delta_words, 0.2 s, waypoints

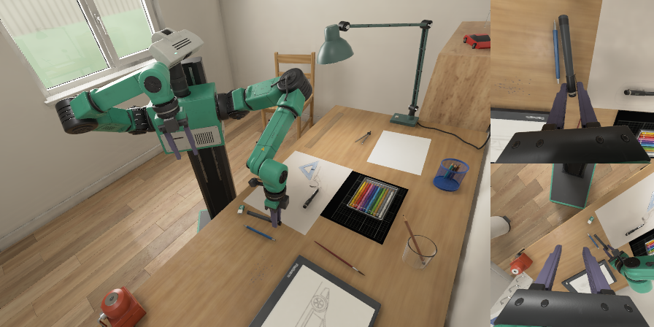R -241 408 611, 6 100 0, 98 -6 20, 42. L 10 693 547, -3 100 3, 50 -1 87, 19. Camera 1499, -9 61 79, 99 14 0

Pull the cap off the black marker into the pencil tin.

R right 26 down 56 near 24 tipnear 4 ccw 24 tipright 13 L right 6 up 6 away 2 tipaway 2 ccw 11 tipright 2 close 19
